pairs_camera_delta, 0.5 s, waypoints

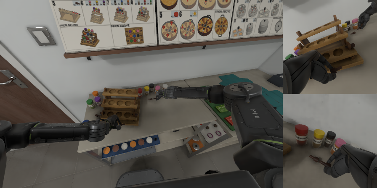R 127 34 765, -31 64 70, 5 -72 69, 5, tips 12 26 104, 13 49 105, 5 38 53, -9 35 47, -18 35 43. L -135 187 582, 31 62 72, 18 71 -68, 5, tips 13 -26 104, 13 -49 105, 6 -38 53, -8 -35 47, -18 -35 42. Base. Camera 620, 0 -68 -73

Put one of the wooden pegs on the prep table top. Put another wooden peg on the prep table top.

R: position x=+8 y=+11 z=+23 rotation rx=+0.2 ry=+0.3 rz=-0.1 grip=-5 thumb thumb_x=+1 thumb_y=+13 thumb_z=-4 index index_x=+2 index_y=-13 index_z=-4 middle middle_x=+0 middle_y=+0 middle_z=+0 ring ring_x=+1 ring_y=-1 ring_z=+0 little little_x=+1 little_y=-1 little_z=+1 | L: position x=+28 y=+52 z=+20 rotation rx=+0.0 ry=-2.0 rz=-0.8 grip=-5 thumb thumb_x=+1 thumb_y=-13 thumb_z=-4 index index_x=+2 index_y=+13 index_z=-5 middle middle_x=+0 middle_y=+0 middle_z=+0 ring ring_x=+0 ring_y=+0 ring_z=+0 little little_x=+0 little_y=+0 little_z=+0 | base forward=+0 left=+0 turn_left=+0.0
